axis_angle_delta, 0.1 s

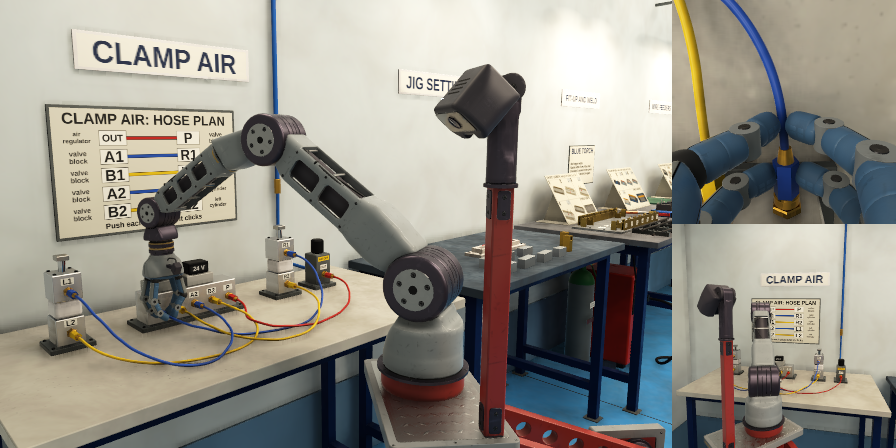R 858 -340 53, -2 3 -100, 78 63 0, 2, tips 19 -9 147, 18 9 147, -18 15 146, -18 -13 146. Base. Camera 524 998 474, -7 -99 -15, -100 7 -1

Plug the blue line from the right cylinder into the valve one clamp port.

position: 0.0 0.0 0.0; rotation: 0.62 0.41 -0.67 0.1; gripper: 3.2; thumb: 0.0 -1.8 -0.1; index: 0.0 1.8 -0.1; middle: 0.0 1.3 0.0; ring: 0.0 -1.5 0.0
base: 0.0 0.0 0.0
